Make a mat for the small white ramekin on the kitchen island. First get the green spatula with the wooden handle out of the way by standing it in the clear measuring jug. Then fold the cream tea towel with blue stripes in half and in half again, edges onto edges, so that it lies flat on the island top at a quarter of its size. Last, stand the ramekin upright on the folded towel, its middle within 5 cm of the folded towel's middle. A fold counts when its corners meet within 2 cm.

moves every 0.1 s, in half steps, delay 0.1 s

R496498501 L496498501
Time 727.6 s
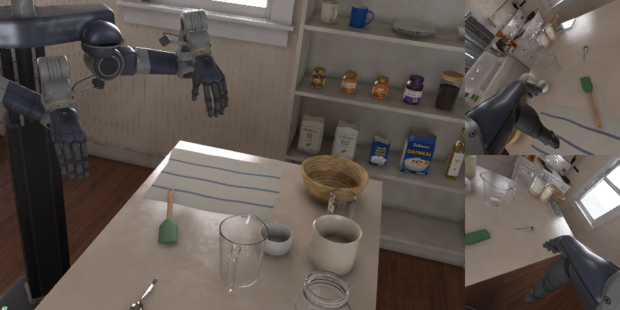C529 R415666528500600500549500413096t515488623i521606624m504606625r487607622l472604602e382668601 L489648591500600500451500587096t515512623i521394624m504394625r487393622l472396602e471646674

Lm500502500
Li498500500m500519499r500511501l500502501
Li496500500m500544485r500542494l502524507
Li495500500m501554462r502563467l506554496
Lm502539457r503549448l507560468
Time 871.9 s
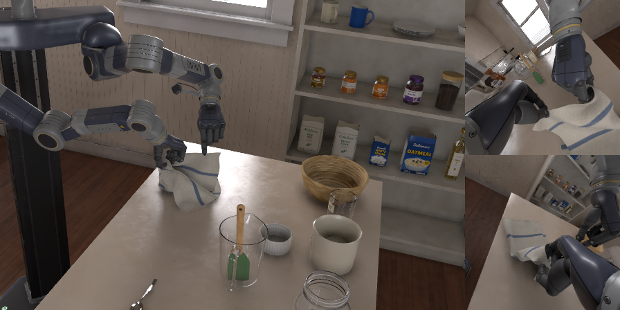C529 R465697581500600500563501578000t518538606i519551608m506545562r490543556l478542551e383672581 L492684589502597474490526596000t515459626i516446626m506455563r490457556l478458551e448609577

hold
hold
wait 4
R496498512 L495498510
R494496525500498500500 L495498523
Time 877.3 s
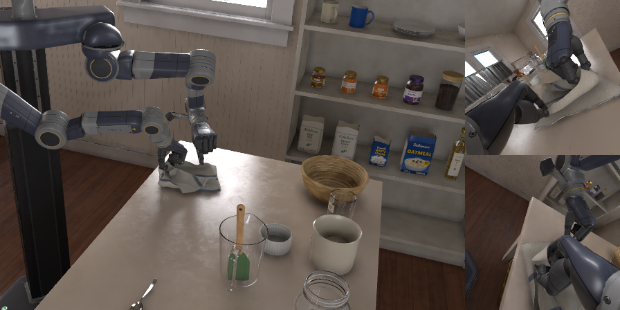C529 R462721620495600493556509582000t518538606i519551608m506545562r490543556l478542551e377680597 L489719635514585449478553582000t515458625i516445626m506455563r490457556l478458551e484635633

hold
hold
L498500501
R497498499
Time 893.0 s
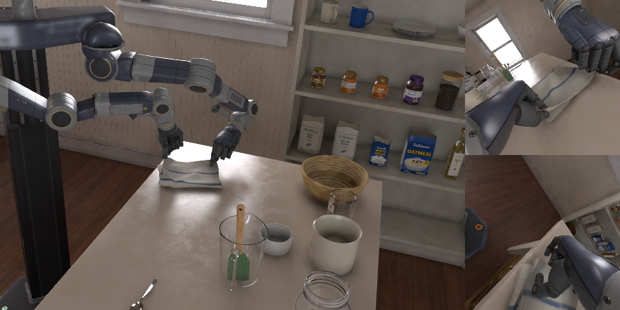C529 R460721637512595472507528596025t517519607i516575607m506543574r490540566l479539559e381668605 L499721636471591471528537588000t515460625i517448626m506455563r490457556l478458551e483641630

R498514494500500500500
R497506499
hold
hold
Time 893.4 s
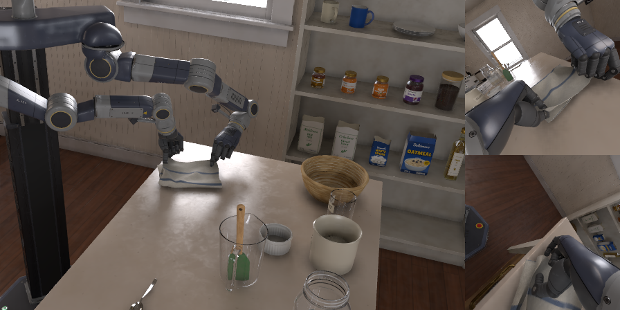C529 R460724635512595472507528596025t517519607i516575607m506543574r490540566l479539559e382668604 L499721636471591471528537588000t515460625i517448626m506455563r490457556l478458551e483641630

R492500496
R489502491
R490502489
R494500487
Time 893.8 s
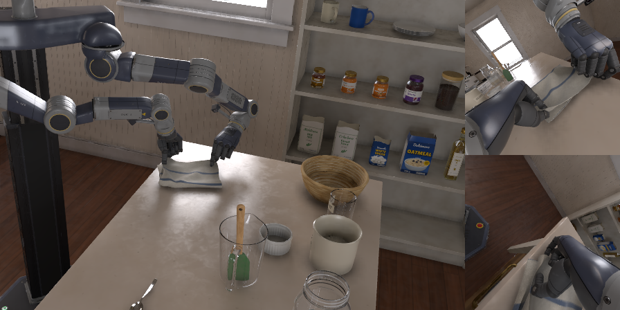C529 R459724634512595472507528596025t517519607i516575607m506543574r490540566l479539559e381670604 L499721636471591471528537588000t515460625i517448626m506455563r490457556l478458551e483641630

R495496487
R495494487
R495494487
R495496487
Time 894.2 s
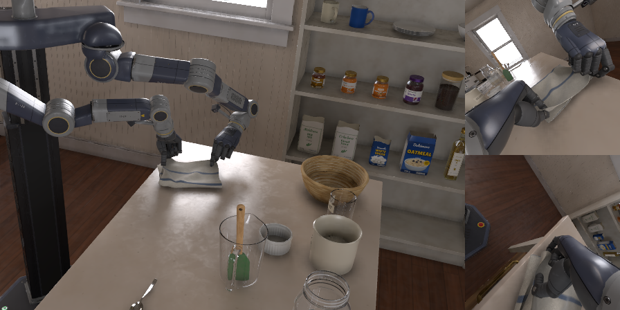C529 R459724631512595472507528596025t517519607i516575607m506543574r490540566l479539559e380672602 L499721636471591471528537588000t515460625i517448626m506455563r490457556l478458551e483641630

R494496487
R490496489
R485498493
R481500494
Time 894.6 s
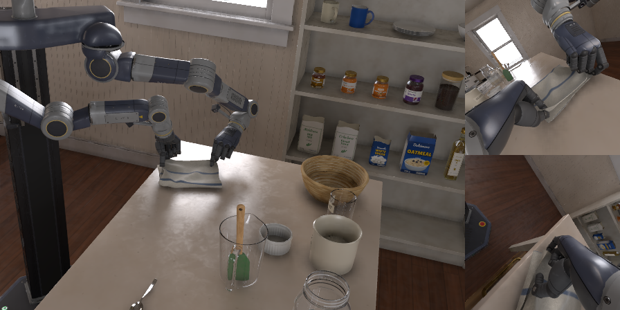C529 R458723628512595472507528596025t517519607i516575607m506543574r490540566l479539559e379674601 L499721636471591471528537588000t515460625i517448626m506455563r490457556l478458551e483641630

R480498496
R480498496i500499500 Li510543470
R485500499
R490500501i500499500
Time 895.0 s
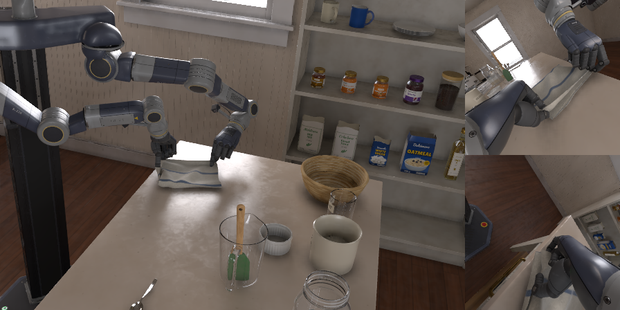C529 R454723627512595472507528596025t517519607i516575607m506543574r490540566l479539559e376679601 L499721636471591471528537588000t515460625i517448626m506455563r490457556l478458551e483641630

hold
hold
Ri500499500
R496498499
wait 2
L496494501503500497500
R496498499 L492490503507500496500
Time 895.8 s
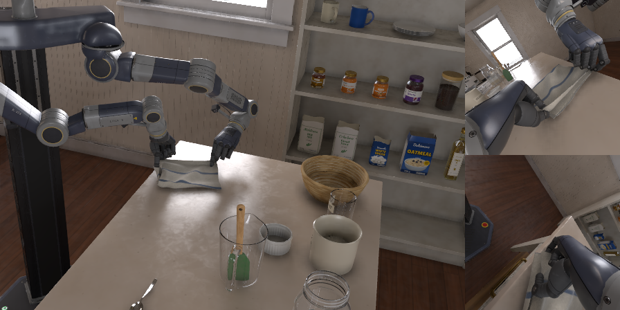C529 R454723627512595472507528596025t517519607i516574608m506543574r490540566l479539559e376679601 L499721636471591471528537588000t515460625i517448626m506455563r490457556l478458551e483641630

R493496498 L488490502
R491496499 L486492503
R491498499 L487496505
R493498498e501500502 L487500505e500498506
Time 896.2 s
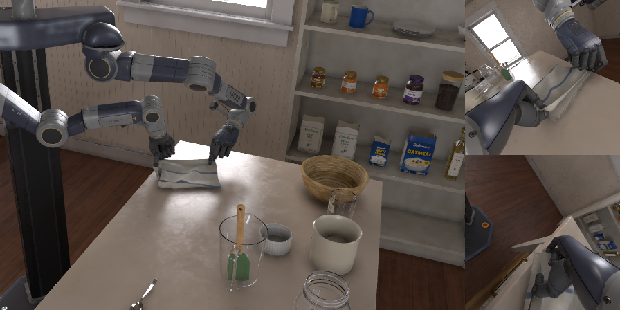C529 R453723627512595472507528596024t517519607i516574608m506543574r490540566l479539559e375680601 L497720637473593474529534589000t515460625i517448626m506455563r490457556l478458551e483638627

hold
R494500500 L494500502
hold
hold
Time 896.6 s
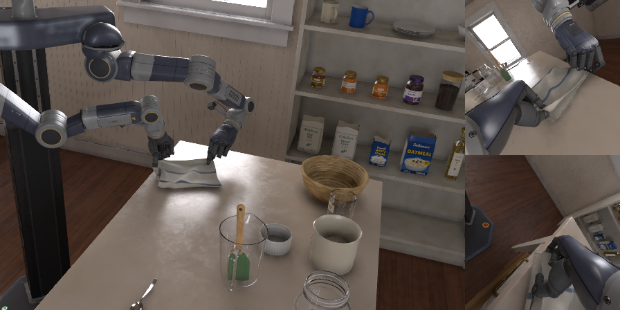C529 R452723626512595472507528596024t517519607i516574608m506543574r490540566l479539559e375681601 L496720637472592474529534589000t515460625i517448626m506455563r490457556l478458551e483638627

L496498501
hold
L496498501502502499500
L492496501511502496500
L487496500520504491500
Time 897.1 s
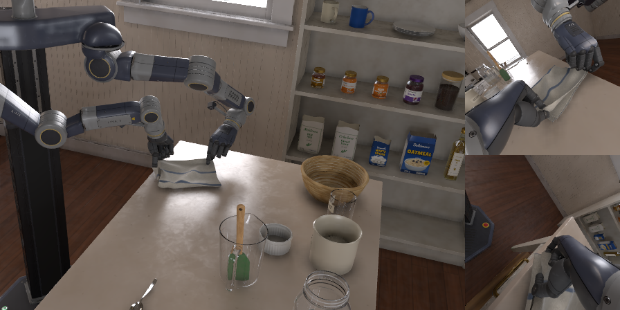C529 R452723626512595472507528596024t517519607i516574608m506543574r490540566l479539559e374681601 L495720638473593476530532590000t515460625i517448626m506455563r490457556l478458551e483638627

L485496499526506489500
L484498501528506488500
L485500501530506488500
L487504500528504488500i510544470e481484445
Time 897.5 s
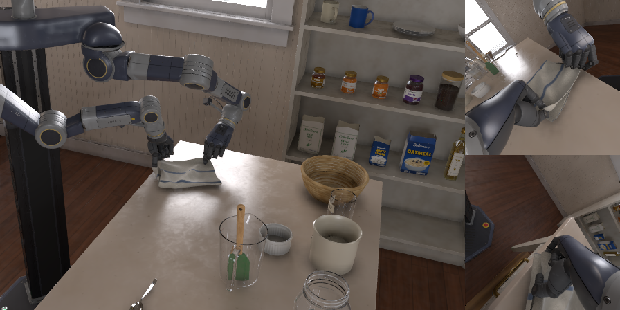C529 R452723626512595472507528596024t517519607i516574608m506543574r490540566l479539559e374681601 L493720638480598496535511593000t515460625i517447626m506455563r490457556l478458551e481633615

L491506499522504490500e484486461
L496506499515504495500e489496474
L496506501508502497500
Ri500501500 L496508501
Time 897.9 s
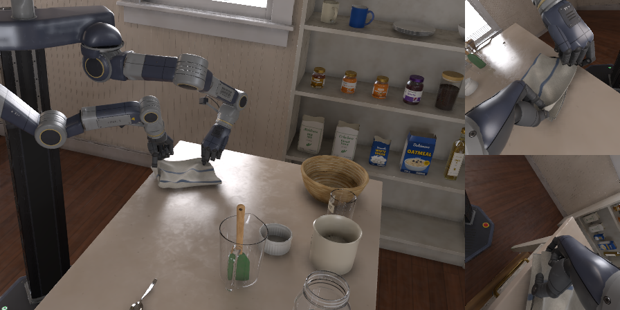C529 R452723626512595472507528596024t517519607i516574608m506543574r490540566l479539559e375681601 L492721638486598511538495592000t515459625i517447626m506455563r490457556l478458551e478629605

hold
hold
R496498499
R492498496
R489500498
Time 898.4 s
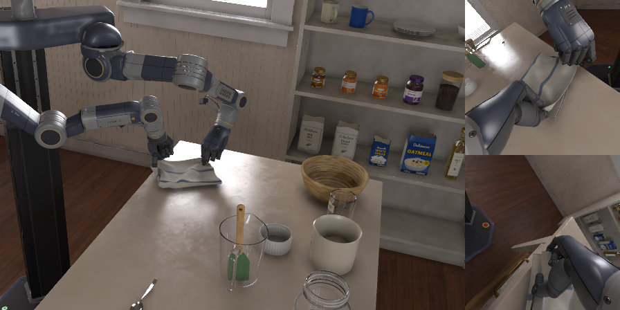C529 R452723626512595472507528596025t517519607i516575608m506543574r490540566l479539559e374681601 L492721638486598511538495592000t515460625i517447626m506455563r490457556l478458551e477630605

R489500498
R489498499
R489500499
hold
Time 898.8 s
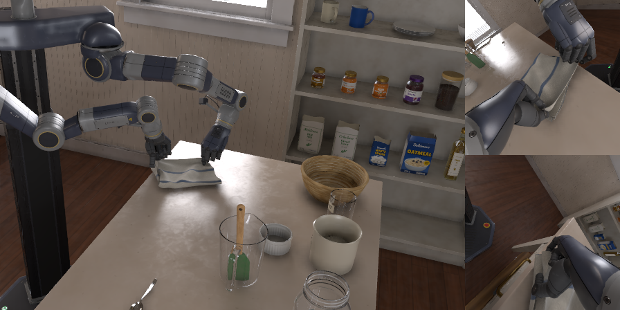C529 R450723625513595472507528596025t517519607i516575608m506543574r490540566l479539559e373683601 L492721638486598511538495592000t515460625i517447626m506455563r490457556l478458551e477630605

Ri500499500
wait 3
R499498503i500499499
R500500506
R500500513
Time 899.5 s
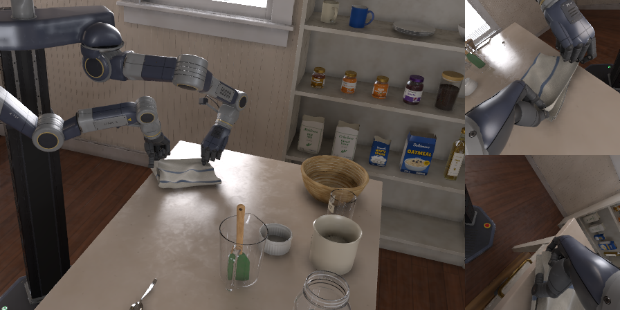C529 R450723625512595472507528596025t517519607i516575608m506543574r490540566l479539559e373684601 L492721638486598511538495592000t515460625i517447626m506455563r490457556l478458551e477630605

R498500520 L497504503
R495500527
R491494530
R486472526506508498500i500500501
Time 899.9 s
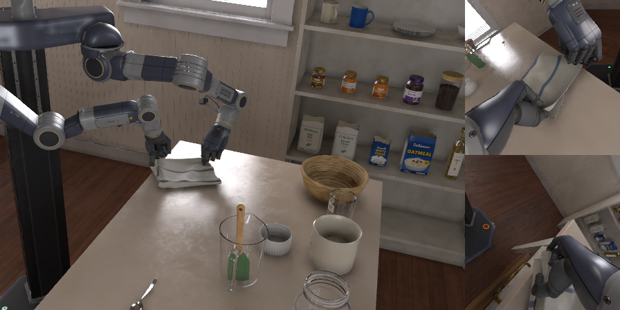C529 R450724629512595472507528596024t517519607i516574607m506543574r490540566l479539559e373683602 L492721638486598511538495592000t515460625i517447626m506455563r490457556l478458551e477630605

R481452519510516499500i500501501
R480454505513524500500 L501506502
R484462491512530498500 L507506502
R487474479511534496500i500499499 L516504503
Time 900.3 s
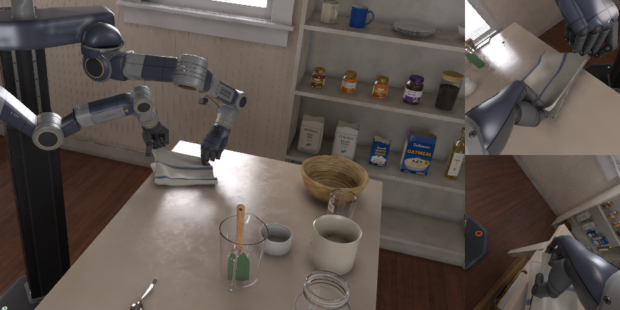C529 R447716633510597477518521596025t517519607i516576608m506543574r490540566l479539559e370685604 L492721639486598511538495592000t514460625i517448626m506455563r490457556l478458551e477630605

R490484472509534497500 L522504503
R492490471508534497500 L527504504
R492490471508536497500e477518501 L528504503
R492490471509536497500e478518503 L528504503
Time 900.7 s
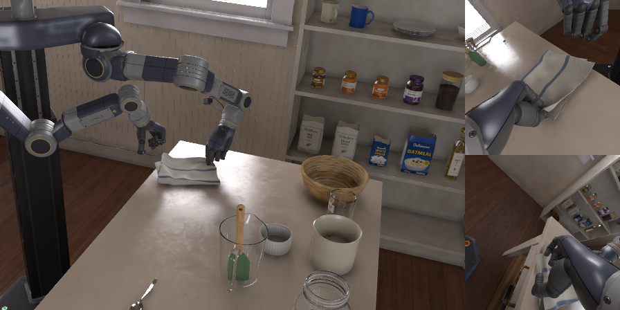C529 R444711628507598482543513589025t517519607i516575607m506543574r490540566l479539559e365691603 L497722639485598511538495592000t514460625i517448626m506455563r490457556l478458551e478631607

R492490471509534497500 L527504504
R490488470508534497500 L527504505
R490488470508534497500 L529504505
R493490473508532497500 L527504504
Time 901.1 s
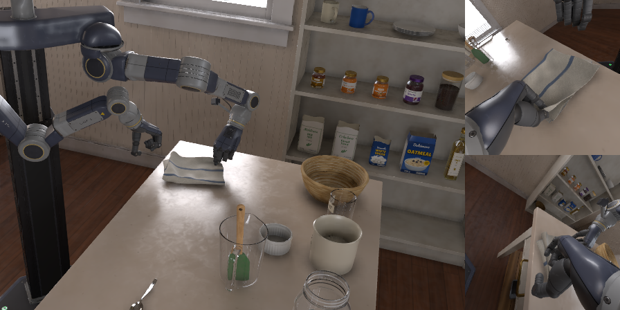C529 R443709621505599487566506575025t517519607i516575607m506543574r490540566l479539559e360695602 L503722640485598511538495592000t514460625i517448626m506455563r490457556l478458551e480633611

R493490475508530497500 L524504502
R494494483506522498500 L518504502
R494496489502514499500 L510504503
R496498495500506500500
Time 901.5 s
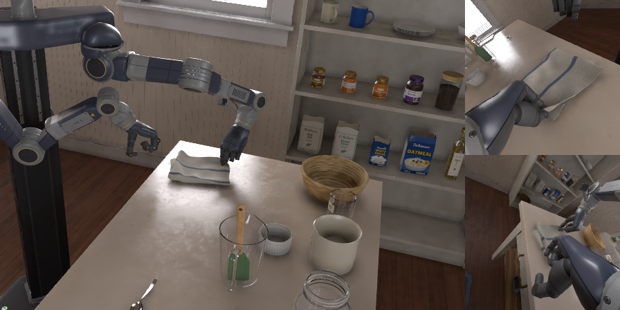C529 R442707616505600492581501558025t517519607i516575607m506543574r490540566l479539559e356698602 L509722640485598511538495592000t514460625i517448626m506455563r490457556l478458551e481635614

L501504502
hold
hold
hold
hold
